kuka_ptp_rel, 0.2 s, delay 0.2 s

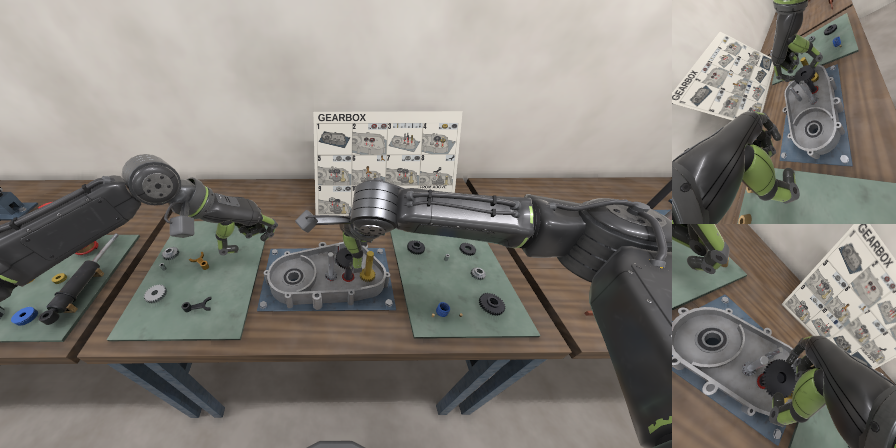R joints 84 26 -89 106 56 -81 74, 483 -32 89, -12 -2 -99, 98 13 -12, 31, tips 15 16 110, 15 78 111, 6 45 63, -10 43 56, -22 42 51. L joints 71 55 -67 103 91 -64 -16, 488 181 120, 0 0 -100, -51 86 0, 29, tips 16 -16 107, 16 -77 108, 6 -43 74, -10 -40 66, -21 -39 59. Torso joints 338. Base. Head 0 43. Camera 106 1 544, 73 0 -68, 0 -100 0

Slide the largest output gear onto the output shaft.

R: PTP_REL {A1 -0.12, A2 0.04, A3 -0.06, A4 0.04, A5 -0.14, A6 0.07, A7 0.05}
R: GRIP(16.3)
L: GRIP(29.3)
